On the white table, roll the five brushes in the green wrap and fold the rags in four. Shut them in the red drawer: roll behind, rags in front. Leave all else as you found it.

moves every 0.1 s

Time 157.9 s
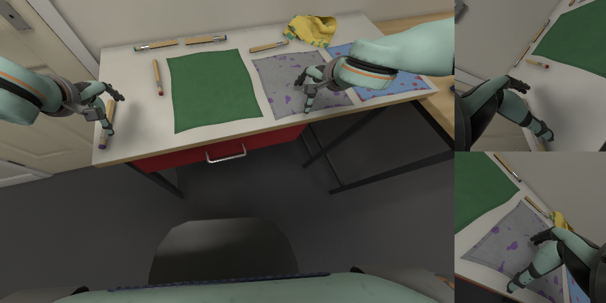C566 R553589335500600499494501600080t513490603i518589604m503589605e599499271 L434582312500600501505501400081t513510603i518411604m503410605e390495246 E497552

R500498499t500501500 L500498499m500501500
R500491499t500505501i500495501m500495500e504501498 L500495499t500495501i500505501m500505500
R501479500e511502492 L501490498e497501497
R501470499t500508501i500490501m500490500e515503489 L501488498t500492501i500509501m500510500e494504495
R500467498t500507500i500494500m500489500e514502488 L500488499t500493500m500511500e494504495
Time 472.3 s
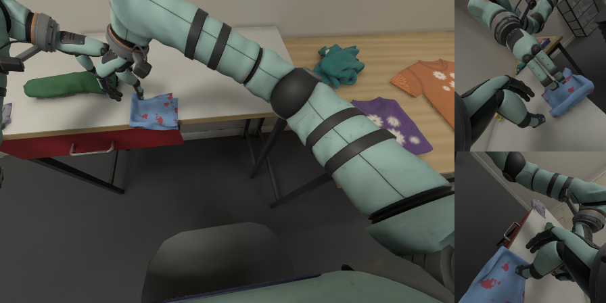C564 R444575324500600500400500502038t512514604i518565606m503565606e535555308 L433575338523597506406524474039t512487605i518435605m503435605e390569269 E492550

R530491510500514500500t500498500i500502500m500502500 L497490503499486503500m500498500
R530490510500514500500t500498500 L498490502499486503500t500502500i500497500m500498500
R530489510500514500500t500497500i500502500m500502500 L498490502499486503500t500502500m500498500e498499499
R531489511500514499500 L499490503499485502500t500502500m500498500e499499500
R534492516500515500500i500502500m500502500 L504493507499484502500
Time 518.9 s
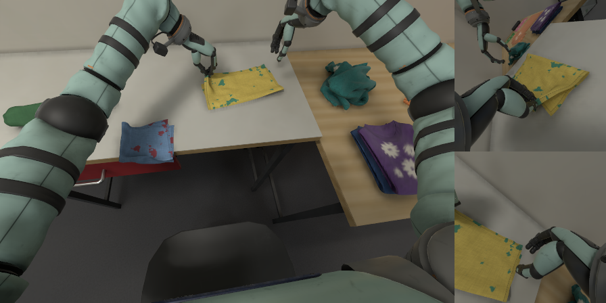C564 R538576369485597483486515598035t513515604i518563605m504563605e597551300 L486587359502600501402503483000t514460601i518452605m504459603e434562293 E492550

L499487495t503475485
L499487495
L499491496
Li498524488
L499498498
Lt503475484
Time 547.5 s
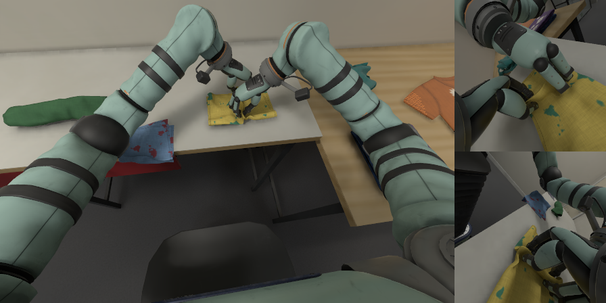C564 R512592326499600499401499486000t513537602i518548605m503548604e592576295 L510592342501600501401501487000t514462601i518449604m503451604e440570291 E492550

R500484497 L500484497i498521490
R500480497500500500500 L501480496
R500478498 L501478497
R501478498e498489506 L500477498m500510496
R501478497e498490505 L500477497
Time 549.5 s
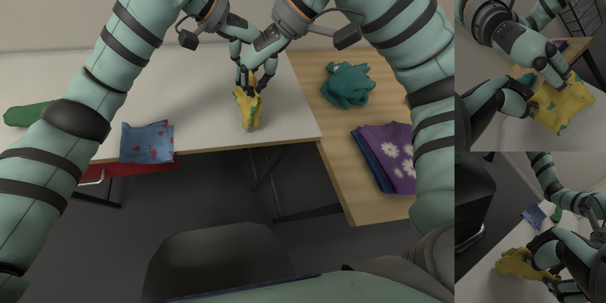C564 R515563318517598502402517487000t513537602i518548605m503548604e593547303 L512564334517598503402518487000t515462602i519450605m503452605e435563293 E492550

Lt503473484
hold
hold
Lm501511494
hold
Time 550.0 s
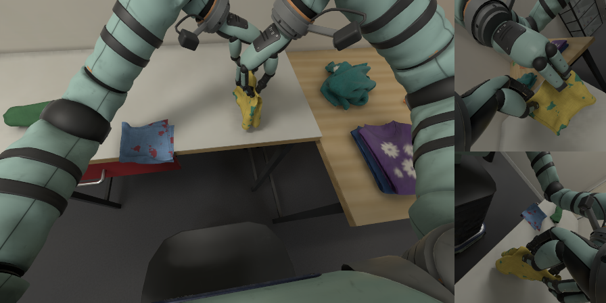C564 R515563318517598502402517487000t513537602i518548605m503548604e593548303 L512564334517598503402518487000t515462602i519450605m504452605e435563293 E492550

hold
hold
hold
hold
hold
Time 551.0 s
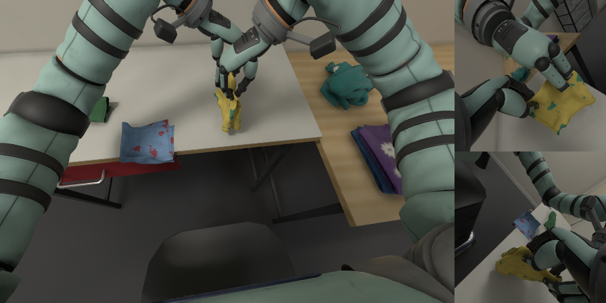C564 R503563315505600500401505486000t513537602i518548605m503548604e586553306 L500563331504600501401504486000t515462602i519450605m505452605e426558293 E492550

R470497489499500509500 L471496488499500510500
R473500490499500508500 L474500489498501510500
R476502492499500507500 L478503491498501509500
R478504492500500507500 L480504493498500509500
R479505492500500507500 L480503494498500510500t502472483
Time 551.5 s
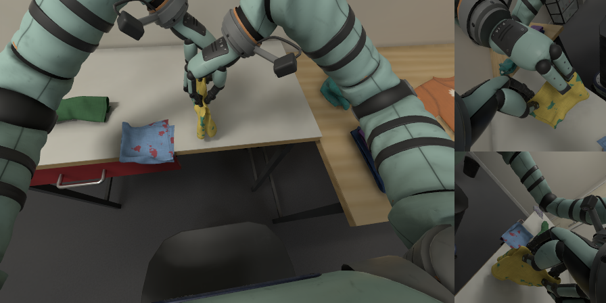C564 R488564310491600498401491486000t513537602i518548605m503548604e577560308 L486564326486599499402486487000t515462602i519450605m505452605e417553291 E492550

R479504492499500506500 L480503493499500510500
R480503493499500506500 L481504493499500508500
R488501495 L488502495499500505500
hold
R500499499 L500498499
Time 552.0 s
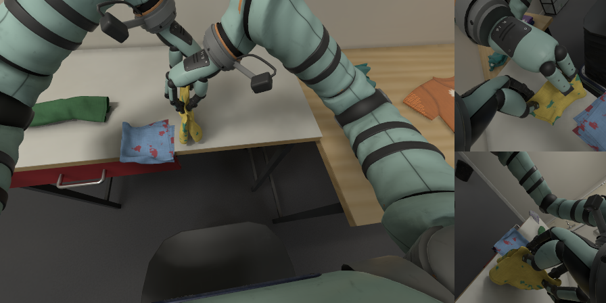C564 R480565307483599497402483486000t513537602i518548605m503548604e572565307 L478566324475597497404475487000t515462603i519450605m505452605e413549290 E492550

hold
hold
hold
R501499499
Re498506499 L501499499
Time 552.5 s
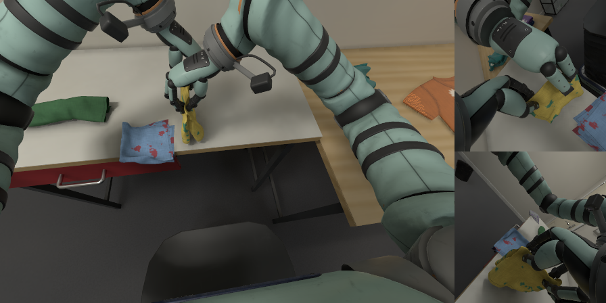C564 R480566308483599497402483486000t513537602i518548605m503548604e572566307 L478566324475597497404475487000t515462603i519450605m505452605e412549290 E492550

hold
hold
hold
hold
hold
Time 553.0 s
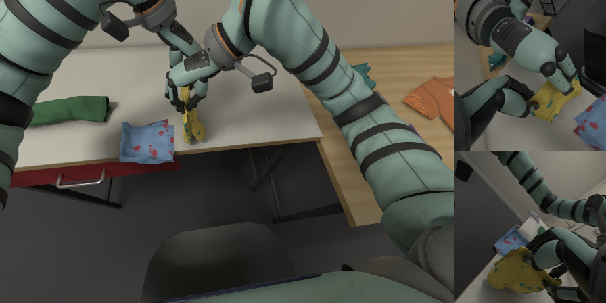C564 R480566308483599497402483486000t513537602i518548605m503548604e571567307 L478566324475597497404475487000t515462603i519450605m505452605e412549290 E492550

hold
R532508503500500502500 L532506501500500503500e531503511
R562519505500500504500 L562516503499500506500
R563529504499500505500 L565528502499500506500
R547533501499500504500 L549534499500500505500
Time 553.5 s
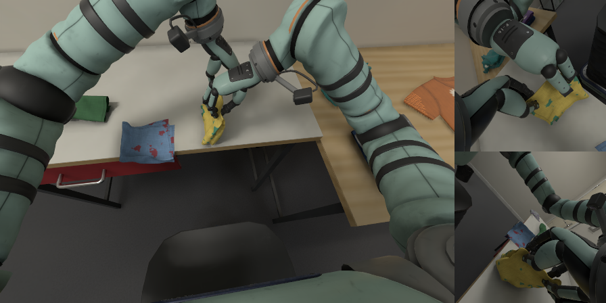C564 R499573309478597497403478487000t513537602i518548605m503548604e589576297 L497573325468595495406468488000t515462603i519450605m505452605e430550295 E492550

R522522500 L524523497
R504507499500500500500
L498499498501500499500
hold
hold
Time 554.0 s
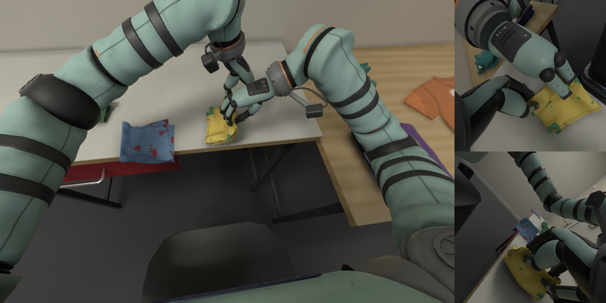C564 R505579310476597497404476487000t513537602i518548605m503548604e595580291 L504579325466594496407466488000t515462603i519450605m505452605e436553295 E492550

hold
hold
L499499499
hold
R500498499
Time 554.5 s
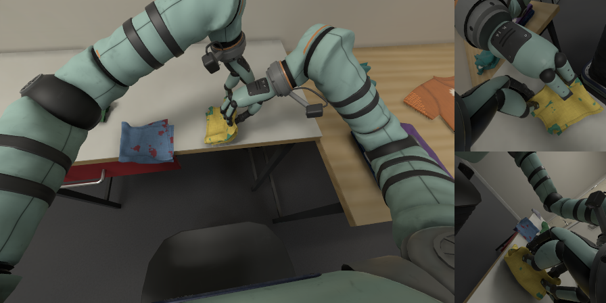C564 R505579310476597496404476487000t513537602i518548605m503548604e595580291 L504579325466594496407466488000t515462603i519450605m505452605e436553295 E492550

hold
hold
hold
Re502496501
Re511482503 L499498499
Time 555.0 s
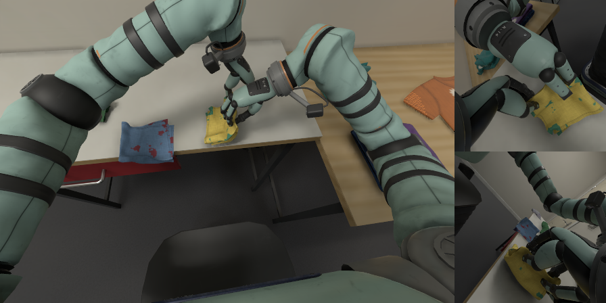C564 R505579310476597496404476487000t513537602i518548605m503548604e596580291 L504579325466594496407466488000t515462603i519450605m505452605e436553295 E492550

Re517471504
Re518467503
Re514469503
hold
hold
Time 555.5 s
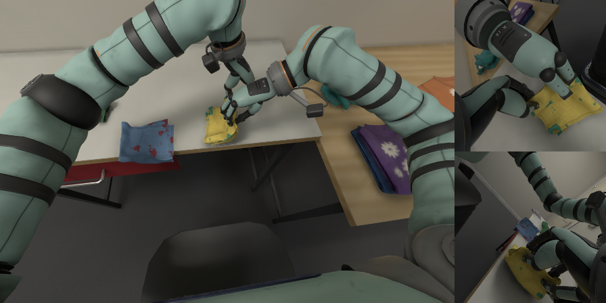C564 R505579310476597496404476487000t513537602i518548605m503548604e604565292 L504579325466594496407466488000t515462603i519450605m505452605e436553295 E492550

hold
hold
R506506496500500501500 L505505497500500502500
R512512494500500502500 L511512495500500504500
R515514494500500502500 L515514495500500504500
R514512494500500502500 L515514495500500504500
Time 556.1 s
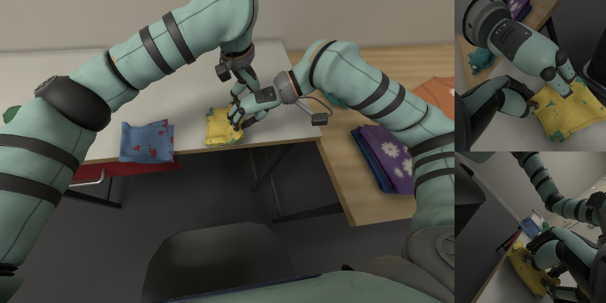C564 R509584308474596497404473487000t513537602i518548605m503548604e608568287 L508584324462592496408462488000t515462603i519450605m505452605e441554295 E492550

R511510494 L512511494499500504500
R508508494499500501500 L508508493
R507507493 L506507494500500502500
R507506493500500501500 L506507494500500502500
R507506494500500502500 L506507493500500502500e509507498
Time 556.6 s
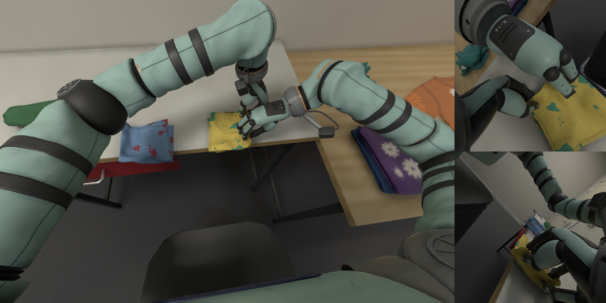C564 R515589305471596496405471487000t513537602i518548605m503548604e613571280 L513589321457590494411457488000t515462603i519450605m505452605e447555295 E492550

R507506494 L506506493500500502500
R504503496 L503503495
hold
hold
L499498499
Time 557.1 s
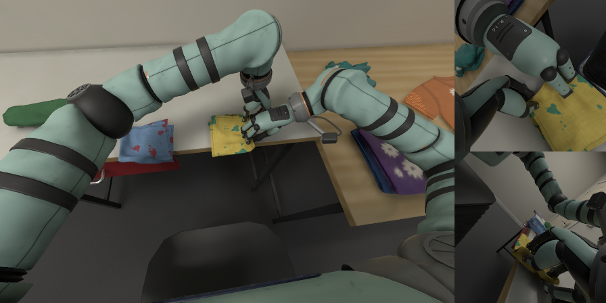C564 R517591304470595496406470487000t513537602i518548605m503548604e615572277 L515592320455589494412455488000t515462603i519450605m505452605e448557295 E492550

hold
hold
R499499498
R498499498 L498498498
hold
hold
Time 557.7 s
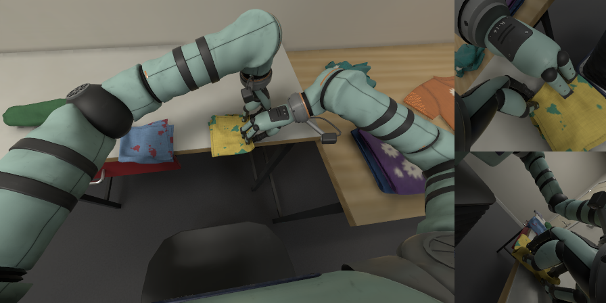C564 R516591304470595496406470487000t513537602i518548605m503548604e615572277 L515591319455589494411455488000t515462603i519450605m505452605e448557295 E492550

R499498499
hold
Rt504525486i498480491m501491496 L499498500t502475485i497521490m499510495
R500498499t502513494i498488495m501495498 L500498500t500487494i498513495m499505497
Rt500494501i499501500m500504501 L500497500t498506501i498501499m499497500
R500498500t500488502i500506500m500506501 L501497500t498513502i499496500m500494500
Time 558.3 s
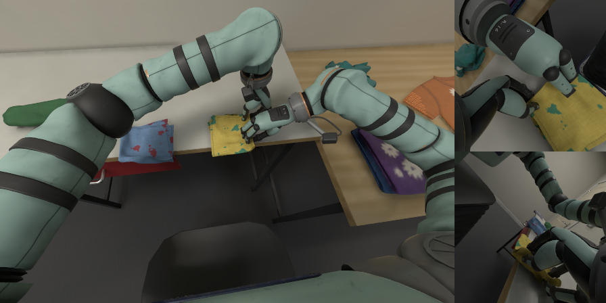C564 R516591304470595496406470487002t512535603i517549605m504549605e615572277 L515591320455589494412455488002t514465603i518450605m503450605e448556295 E492550

R500497500t500487502m499506501 L501497500t498513502i499497500
R500497500t500485502i501510501m500508501 Lt498516501i500491500m500491500
R500498500t500492500i500506500m500506500 L500498499t499509500i500494500m500494500
Rt500496500i500504500 Lt500505500
R501496499t500498500i500502500m500502500 L501495499500500499500i500497500m500498500
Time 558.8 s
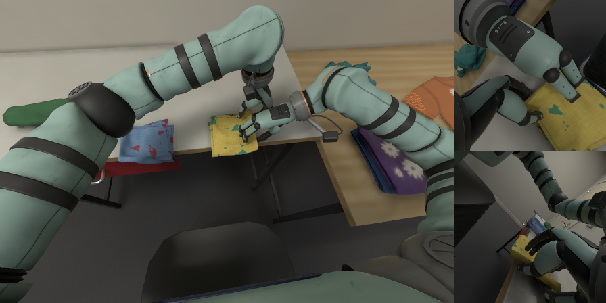C564 R517590304470595495406470487026t513520604i518558605m504559605e615572277 L516590320455589494411455488026t512480604i518442605m503442605e449556295 E492550

R504491500500500498500 L503489500501500496500
R506487501501500497500t500498500i500502500m500502500 L505486501501500495500t500502500i500498500m500498500
R506486501501500497500 L505487501501500494500
R505485501501500495500t500498500i500502500m500503500 L504487501501500493500t500502500i500498500m500498500
R502483502501500493500m500502500 L500485502501500491500
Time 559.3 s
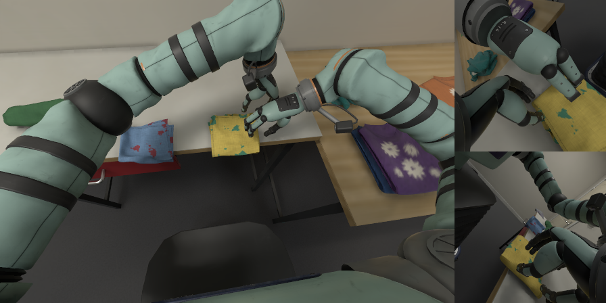C564 R520584306477597497404477487031t512518604i518561605m504561605e616565279 L519584322466594496407465488031t512482604i518439605m503439605e449555295 E492550

R499482503501500493500t500498500i500502500m500502500 L498483502502500489500t500502500i500498500m500497500
R497483503501500492500t500498500i500502500 L497483502502500488500
R498487502501500494500m500501500 L498486501501500491500
R499493500500500497500 L499493500
R500497499
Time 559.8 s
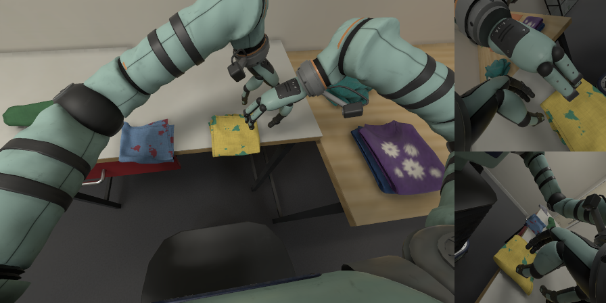C564 R520578307487599498402487487034t512516604i518563605m504563605e614557285 L519579323480598498403479487034t512484604i518437605m503436605e444556295 E492550

hold
hold
R500494504500506501500t500499500i500501500m500501500 L485493502501493498500t501501500i500499500
R501489510500512501500 L472487506502486495500t501502500i500498500m500499500
R502486511500514501500i500501500m500501500 L468485508502483495500e470503497
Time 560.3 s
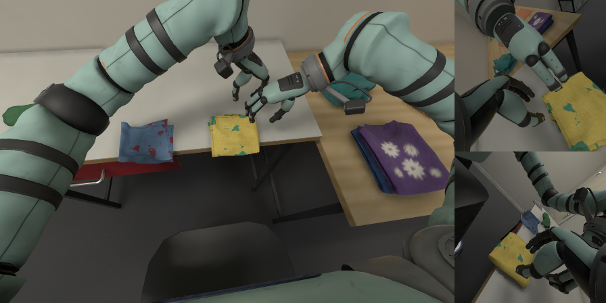C564 R521575310485599499401485498036t512515604i518564605m504564605e615555284 L511575325484599497405484473036t513485604i518436605m503436605e437557295 E492550

R503486512501514501500t500498500i500501500m500501500 L468485509502483495500t500502500
R504486512501514501500i500501500m500501500 L469485508502483495500
R504487512500514501500i500502500m500502500 L469486507502483496500t500502500i500499500m501499500
R504487512500514501500 L470486507501483496500t500501500
R503488512501515501500i500501500 L470487508501483496500t500502500i500498500m500498500
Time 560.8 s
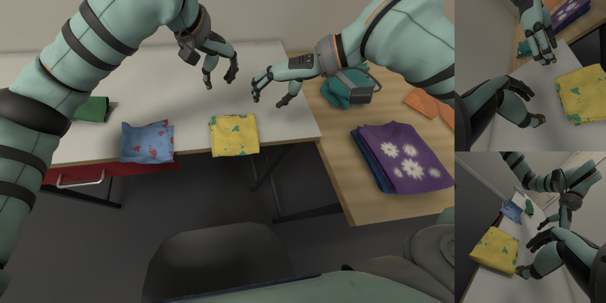C564 R524569319484599504405483525039t512514604i518566605m503566605e618549282 L495569330494600497418493443039t513487604i518435605m504435605e421556292 E492550

R499492512502516502500 L469489508502483497500
R496497511502517503500 L467493507503482497500t500502500i500498500m500498500e476502491
R493499510502518503500 L466496508504482498500e477504490
R492499510503518503500 L466497508503482499500t500502500i500498500m500498500e478502490
R493499510503518503500 L466496508503482498500
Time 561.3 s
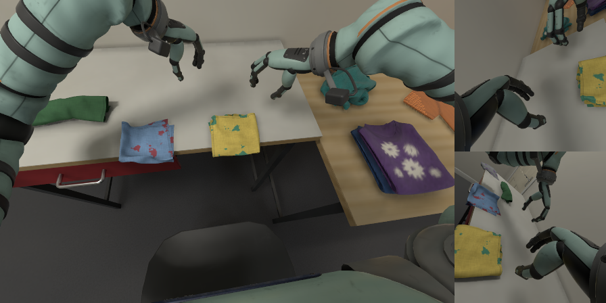C564 R522568326481597513419477554040t512513604i518566605m504566605e618547282 L478566335499600502442501419044t513489604i518432605m503432605e407556287 E492550

R493499511503519503500 L466496508503482498500t500502500i500498500m500498500
R493498511503518503500 L466496508503482499500
R493499510503518503500 L467497508503482499500t500502500i500498500m500498500
R493499510503518503500 L468497507503482498500t500502500
R492499509502518502500 L469497506503482498500t500502500i500498500m500498500
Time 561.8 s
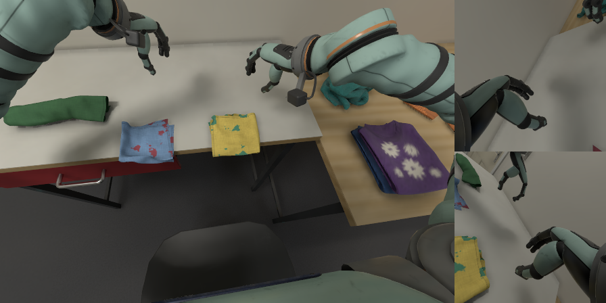C564 R518568333482596524443470577040t512513604i518566605m504566605e612549288 L460565341502600508473508404049t512491604i518430605m503430605e396554280 E492550

R490500506503517502500 L472498504503485499500t500502500i500498500m500498500
R488500504504515502500 L475498502502488500500t500502500i500498500m500498500
R487500502504514501500 L476498501502489501500t500502500i500498500m500498500e493502493
R487500502504514501500 L476499502502489501500t500502500i500498500m500498500
R487501503504514501500 L477499501502488500500t500503500i500498500m500498500
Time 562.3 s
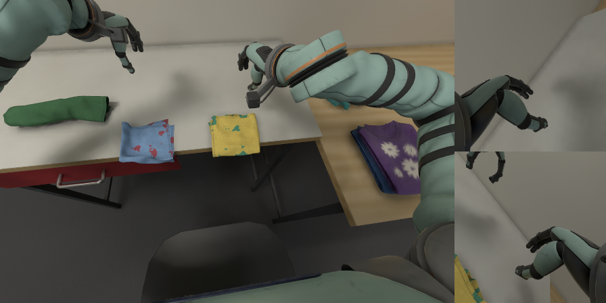C564 R513569336488593534468463587040t512513604i518566605m504566605e600553298 L446565343500599512496512401054t512494604i518427605m503427605e390554275 E492550

R488501503504515501500 L477497501502488500500i500498500m500498500
R488500502504515501500 L477497501502489500500t500503500i500497500m500498500
R488500501504513501500 L478498501501490500500m500498500
R493499500502508500500 L487498500501494501500
hold
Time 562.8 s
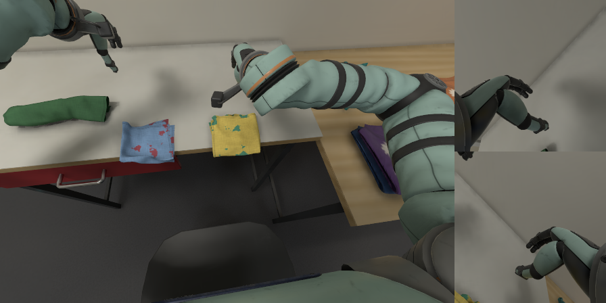C564 R508569338494591541488458590040t512513604i518566605m504566605e586556306 L436565344497599514513514402060t512497605i518424605m503425605e386552271 E492550

L501497499500499500500
hold
hold
R500499499
hold
B499502500
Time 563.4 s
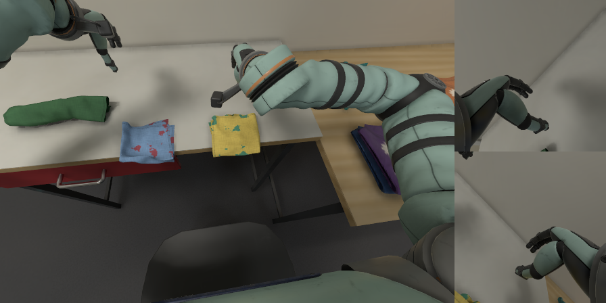C564 R508569338494591541488458590040t512513604i518566605m504566605e586556306 L436564344498599514514514402060t512497605i518424605m503424605e386552271 E492550

B495508500
B490516500
R497497496501500500500 L497498496 B484524500
B479531500
B474538499
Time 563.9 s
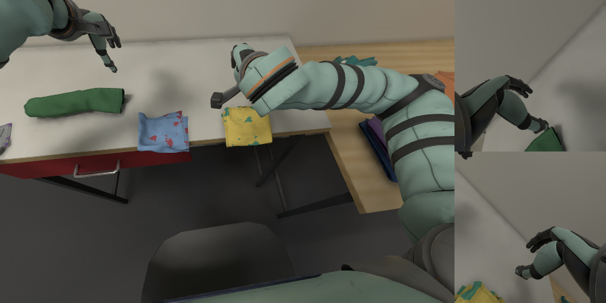C564 R508569337494591542488458590040t512513604i518566605m504566605e587556307 L436564344497599514514514402060t512497605i518424605m503424605e387552272 E492550

B470544499
R499498498 B467549500
B465553500
B464555499
B463556499
